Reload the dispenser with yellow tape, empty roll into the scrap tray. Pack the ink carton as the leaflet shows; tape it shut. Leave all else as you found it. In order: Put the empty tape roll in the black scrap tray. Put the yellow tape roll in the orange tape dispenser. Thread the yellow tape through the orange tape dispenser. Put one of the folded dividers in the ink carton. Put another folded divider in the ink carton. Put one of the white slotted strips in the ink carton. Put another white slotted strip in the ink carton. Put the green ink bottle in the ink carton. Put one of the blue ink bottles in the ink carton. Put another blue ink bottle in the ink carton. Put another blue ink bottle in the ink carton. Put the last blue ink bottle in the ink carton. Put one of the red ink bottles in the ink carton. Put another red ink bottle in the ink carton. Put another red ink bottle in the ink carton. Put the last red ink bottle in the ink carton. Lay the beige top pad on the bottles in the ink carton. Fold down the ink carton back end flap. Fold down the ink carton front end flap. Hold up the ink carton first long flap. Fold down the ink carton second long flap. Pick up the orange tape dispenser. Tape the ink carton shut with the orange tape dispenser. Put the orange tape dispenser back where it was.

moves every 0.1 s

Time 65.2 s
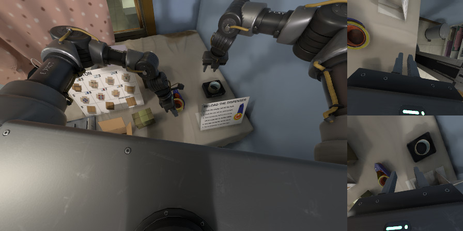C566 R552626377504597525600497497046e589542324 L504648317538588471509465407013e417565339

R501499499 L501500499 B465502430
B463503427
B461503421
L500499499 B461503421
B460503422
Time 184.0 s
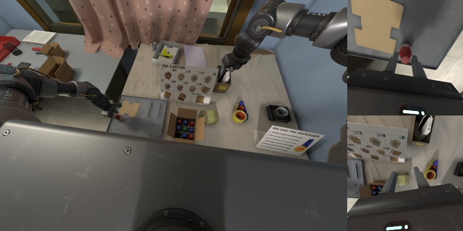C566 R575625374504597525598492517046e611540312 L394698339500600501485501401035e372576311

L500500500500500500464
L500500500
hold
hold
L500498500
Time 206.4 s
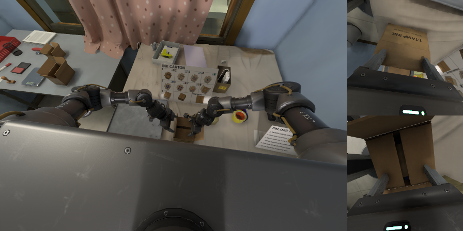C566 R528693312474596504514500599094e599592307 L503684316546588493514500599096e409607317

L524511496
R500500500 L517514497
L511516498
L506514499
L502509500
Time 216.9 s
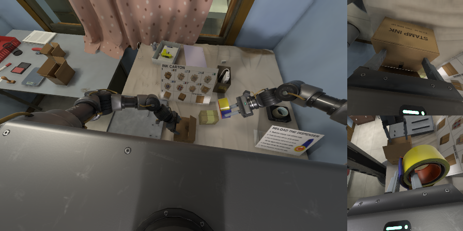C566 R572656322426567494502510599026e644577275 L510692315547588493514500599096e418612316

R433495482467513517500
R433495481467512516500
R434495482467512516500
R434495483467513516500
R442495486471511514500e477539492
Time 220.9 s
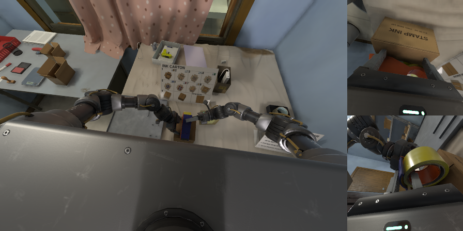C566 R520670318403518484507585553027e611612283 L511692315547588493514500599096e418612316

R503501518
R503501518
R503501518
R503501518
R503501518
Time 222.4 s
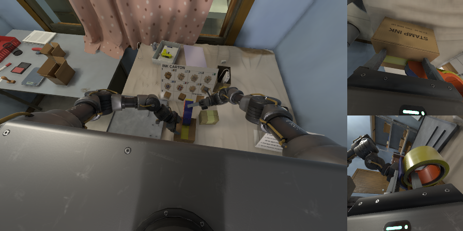C566 R523670343403518485507585553026e589605302 L511692315547588493514500599096e418612316

R502502517
R503502518
R502501516
R501500510505501499500
R500499503508501499500
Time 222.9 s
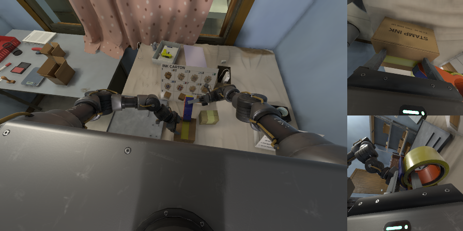C566 R524669350403519486508583555026e578605305 L511692315547588493514500599096e419612316

R500497498511501498500
R500496494512500498500
R500495492512499498500
R500495492511499498500
R500495492511500498500
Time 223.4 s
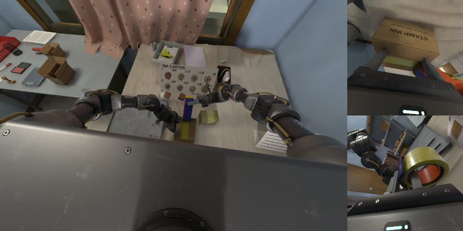C566 R523667346403524490510571570026e594603302 L511692315547588493514500599096e418612316

R500495492511500498500
R500495492510500498500
R500496492509500498500
R500498495507500498500
hold
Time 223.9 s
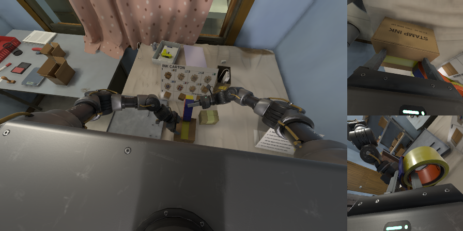C566 R523664342404527493511561578026e605604295 L511692315547588493514500599096e418612316

hold
hold
R501488503500500500500 L499496500
R503475505499499499500 L499488500
R513470505502496497500 L501475500
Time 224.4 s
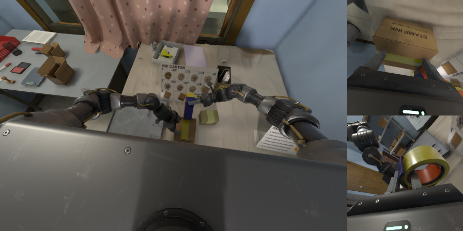C566 R524658343404528492511561578026e608602295 L510688314546588493514500599096e418611316

R526475502506492495500 L498467502501502501500
R545487499514487490500 L489465513504507506500e503471524
R560498496521482486500 L479468524506512511500e509461531
R568503496524480484500 L472471535508517516500
R569504496524480484500 L467474540508521519500
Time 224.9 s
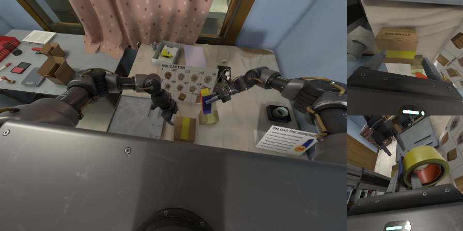C566 R553654342418554480498531595026e619581300 L501671326529596495534494594096e420595328

R568504496524480484500 L465475541507522520500e520449528
R568504496524480484500 L464475540507521519500e522443526
R568503497524480484500 L470479534505518516500e520448520
R570504498524479483500 L478485525503513512500e517460513
R570503499525479483500 L489492513502507507500e511479506
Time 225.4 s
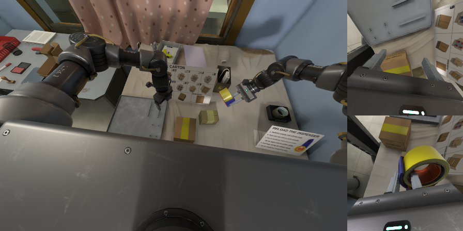C566 R590656341446583486464493593025e629562298 L486661343501600500563500578096e429570340

R569502500525480484500 L496497505e505493502
R568502500524481484500e526485473 Le502498501
R569502500524480483500e527492468
R567506500525479483500e527498466
R563515501524479483500e523507467
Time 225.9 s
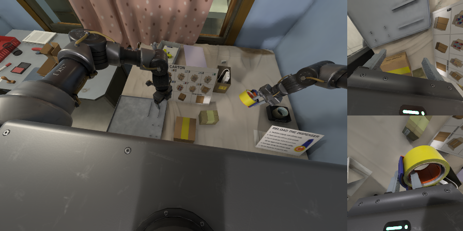C566 R627659341474596512428473563025e643555283 L486661344500600500563500577096e431568340

R553532501520479482500e514521474
R539546502516480482500e504531487
R522556502512483483500e493533503
R509562502508486485500e484539510
R502564501506488486500e479548511
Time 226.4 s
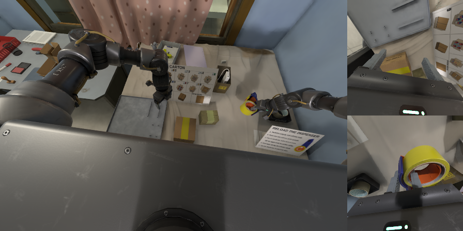C566 R642687342497596529405488530025e643570280 L486661344500600500563500577096e430568340

R501563500505489487500e475552509
R500557500504491490500
R499548500503494493500
R499536500502497496500
R498525499
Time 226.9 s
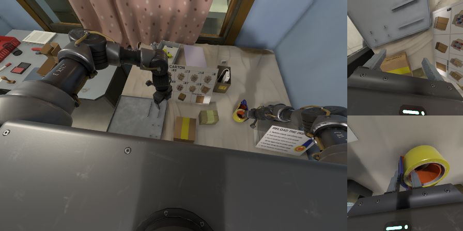C566 R643712342507594533402501518025e628594284 L486661344500600500563500577096e430568340

R497513499
hold
hold
hold
R499501500500500500540
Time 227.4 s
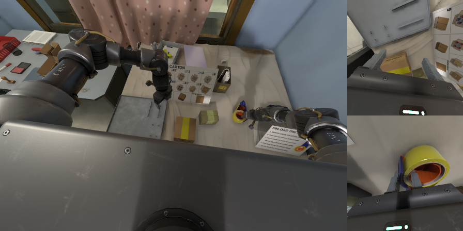C566 R642714342507594534402500518025e626597284 L486661344500600500563500577096e430568340

R499501500500500500540
R499501500500500500540
R500500500500500500540
R501500500500500500540
R501500500500500500540
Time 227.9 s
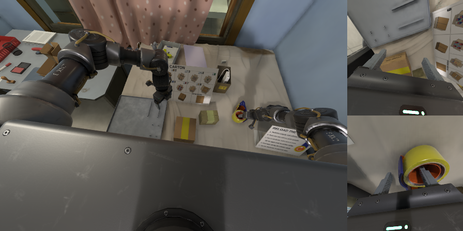C566 R642714342506594533402500518078e625598284 L486661344500600500563500577096e431568340

R500500500500500500529
hold
hold
hold
R500498500
R500492500
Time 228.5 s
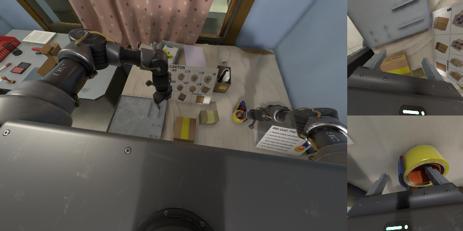C566 R642714342506594533402500518100e625597284 L486661344500600500563500577096e431568340

R500484500
R499474500
R499467498
R497463494
R493462490e527469484
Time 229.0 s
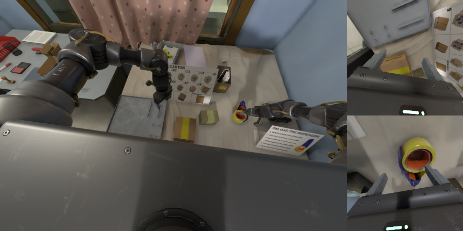C566 R641698340507594533402501518100e637583281 L486661344500600500563500577096e431568340

R490462486e526471479
R489463484
R490470487
R493479491
R496489495
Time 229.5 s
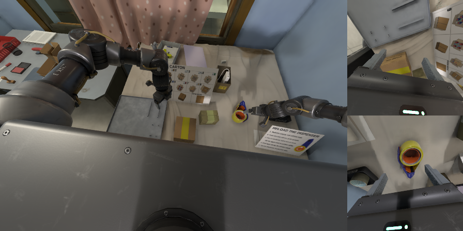C566 R637682334507594534402500518100e647570272 L486661344500600500563500577096e431568341

hold
hold
hold
hold
hold
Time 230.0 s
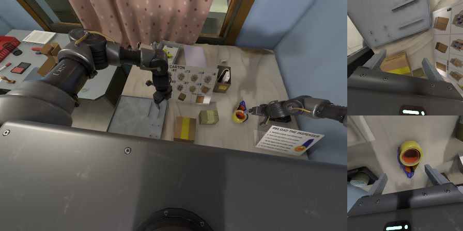C566 R636682334506594533402500518100e647570271 L486661344500600500563500577096e431568340

hold
R500500499
hold
hold
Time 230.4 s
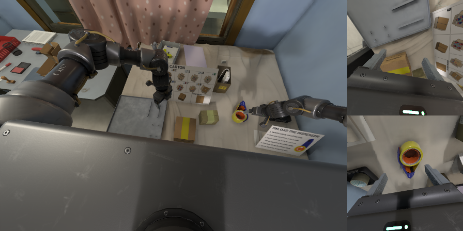C566 R636682334506594533402500518100e648570271 L486661344500600500563500577096e431568340

hold
hold
hold
hold
hold
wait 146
done
